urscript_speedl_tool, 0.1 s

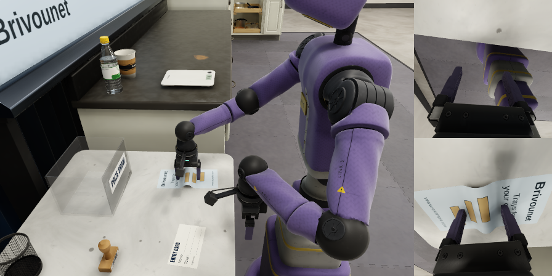R -73 645 741, 0 100 0, -100 0 2, 59. L 97 594 497, 0 100 0, 7 0 100, 68. Camera 1401, -1 55 83, 100 1 0

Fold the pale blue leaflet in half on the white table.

speedl(in_tool([0.000, 0.001, 0.000, 0.07, 0.04, 0.00]), a=5) # right
rq_move(72) # right
speedl(in_tool([0.004, 0.002, 0.001, 0.00, 0.00, 0.00]), a=5) # left
rq_move(0) # left
